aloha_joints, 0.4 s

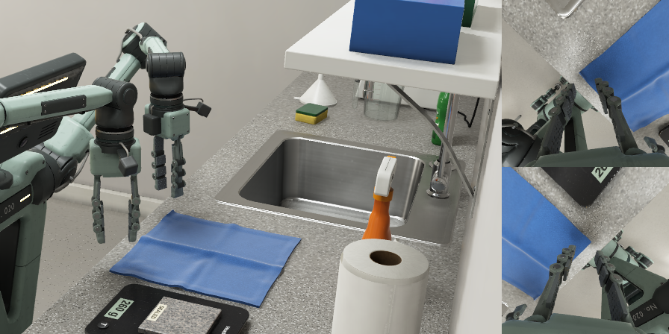R joints 152 28 -110 111 -39 87 -48, 368 -55 987, 5 -3 -100, -87 -49 -3, 40. L joints -23 133 63 118 -44 95 -59, 369 179 987, 5 3 -100, 87 -50 3, 40. Torso joints 200. Camera 929 -1228 1623, -25 90 -36, 95 30 7
[-0.393, 2.313, 1.092, 2.053, -0.777, 1.662, -1.025, 0.35, 2.657, 0.496, -1.924, 1.938, -0.680, 1.522, -0.844, 0.35, 0.200]

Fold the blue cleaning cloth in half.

[-0.329, 2.348, 0.989, 2.025, -0.700, 1.627, -0.626, 0.35, 2.651, 0.525, -1.934, 1.932, -0.650, 1.531, -0.422, 0.35, 0.201]
